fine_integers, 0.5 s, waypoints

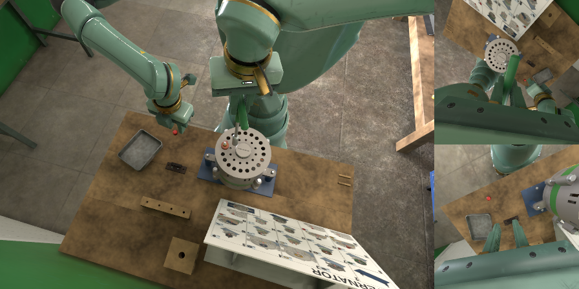R 379 -226 942, 0 1 -100, 15 99 1, 26. L 404 -49 1159, 0 1 -100, 37 -93 -1, 14. Base. Camera 675 -20 1574, -40 -11 -91, -28 96 0
37927,-22596,94215,-2383,-31273,-94,2595,40384,-4867,115918,-30748,-5883,-31,1405,0,0,0

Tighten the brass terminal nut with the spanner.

36687,-29258,89481,10040,-29805,-36,2595,40748,-7079,115831,-30789,-5773,-36,0,1,-8,-1
